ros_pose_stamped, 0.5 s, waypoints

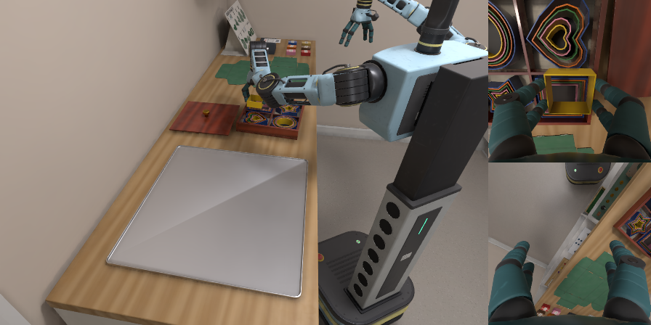R 540 -180 1161, 0 0 -100, 0 100 0, 112, tips 19 -66 131, 19 66 131, -19 66 131, -19 -66 131. L 598 275 944, 0 1 -100, 63 78 0, 64, tips 19 41 131, 19 -40 131, -19 -40 131, -19 41 131. Base. Camera -546 816 1589, 72 -30 -63, -39 -92 0
right_pose: {position: {x: 0.5404, y: -0.1799, z: 1.1607}, orientation: {x: 0.000, y: -1.000, z: 0.001, w: 0.000}}
right_gripper: {position: 0.1117}
right_thumb: {thumb_x: 0.0186, thumb_y: -0.0659, thumb_z: 0.1312}
right_index: {index_x: 0.0186, index_y: 0.0657, index_z: 0.1312}
right_middle: {middle_x: -0.0186, middle_y: 0.0657, middle_z: 0.1312}
right_ring: {ring_x: -0.0186, ring_y: -0.0657, ring_z: 0.1312}
left_pose: {position: {x: 0.5982, y: 0.2746, z: 0.9444}, orientation: {x: -0.332, y: -0.943, z: -0.002, w: 0.003}}
left_gripper: {position: 0.0645}
left_thumb: {thumb_x: 0.0185, thumb_y: 0.0407, thumb_z: 0.1307}
left_index: {index_x: 0.0186, index_y: -0.0400, index_z: 0.1312}
left_middle: {middle_x: -0.0186, middle_y: -0.0399, middle_z: 0.1313}
left_ring: {ring_x: -0.0186, ring_y: 0.0408, ring_z: 0.1312}
base: {forward: 0.0000, left: 0.0000, turn_left: 0.000}

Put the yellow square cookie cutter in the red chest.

right_pose: {position: {x: 0.5404, y: -0.1803, z: 1.1607}, orientation: {x: 0.000, y: -1.000, z: 0.001, w: 0.000}}
left_pose: {position: {x: 0.6205, y: 0.2270, z: 0.9416}, orientation: {x: -0.336, y: -0.942, z: -0.002, w: -0.001}}
left_gripper: {position: 0.0499}
left_thumb: {thumb_x: 0.0185, thumb_y: 0.0385, thumb_z: 0.1307}
left_index: {index_x: 0.0186, index_y: -0.0349, index_z: 0.1311}
left_middle: {middle_x: -0.0186, middle_y: -0.0347, middle_z: 0.1312}
left_ring: {ring_x: -0.0186, ring_y: 0.0360, ring_z: 0.1312}
